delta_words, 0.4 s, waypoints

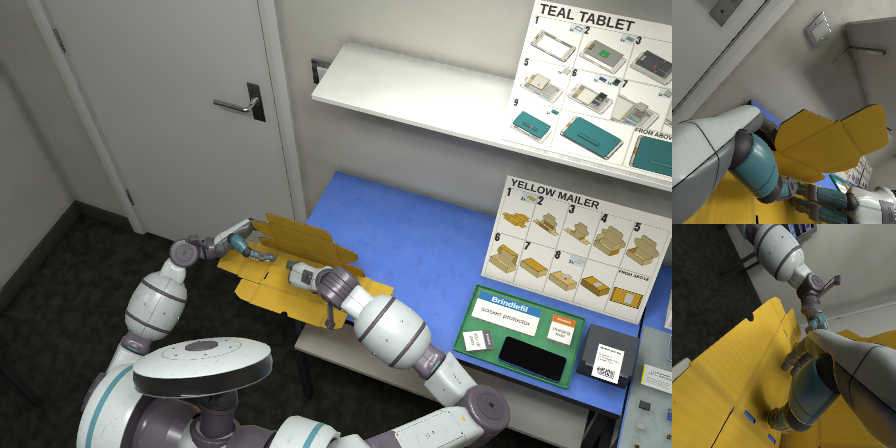R -157 1662 1100, 18 80 57, -93 -5 37, 69, tips 21 13 153, 30 103 154, 6 103 154. L -271 1619 1178, 90 16 -40, -41 3 -91, 45, tips 21 -25 153, 30 -89 154, 6 -92 155. Base. Camera 2487, -5 79 61, 100 6 0

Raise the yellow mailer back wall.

R right 1 down 8 away 2 tipnear 1 tipleft 1 close 15t508504500i500498500m500500500 L left 2 down 3 near 4 tipaway 0 close 3t500501500i500499500m499504499 B500500500
